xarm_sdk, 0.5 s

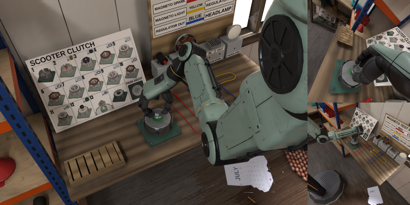R 569 -166 101, 0 0 -100, 60 80 0, 36, tips 19 28 148, 31 84 150, 8 83 150, -13 49 80. Camera 29 248 856, 56 -41 -72, -64 -76 -6
arm.set_servo_cartesian([568.6, -165.8, 100.8, 180.0, -0.1, 142.9])
arm.set_gripper_position(268)
arm.move_thumb(19.2, 28.2, 148.4)
arm.move_index(30.9, 83.8, 149.7)
arm.move_middle(8.2, 83.3, 149.9)
arm.move_ring(-13.4, 48.6, 79.9)

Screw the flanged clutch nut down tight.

arm.set_servo_cartesian([567.9, -166.3, 100.9, 180.0, -0.1, 142.9])
arm.set_gripper_position(193)
arm.move_thumb(19.3, 32.8, 148.5)
arm.move_index(30.9, 76.3, 149.7)
arm.move_middle(8.2, 81.3, 149.6)
arm.move_ring(-13.4, 48.5, 80.0)
